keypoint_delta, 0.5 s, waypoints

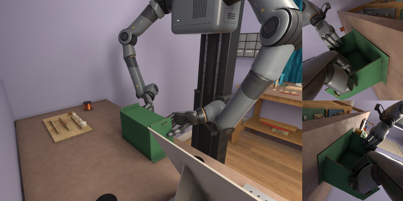R -77 356 774, -74 31 -60, 63 0 -78, 0, tips 17 42 122, 24 55 123, 6 56 124, -13 56 121. L 60 356 603, -74 33 -59, 63 0 -78, 0, tips 17 -39 122, 24 -52 123, 6 -52 123, -13 -52 120. Base. Camera 445, -1 34 94, 100 2 0

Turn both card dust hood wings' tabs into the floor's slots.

R502511502498494498498494498t506530484i499483493m500491496r500497499 L503510502498494499498494499t507468483i499514493m500509496r501510494 B500500500
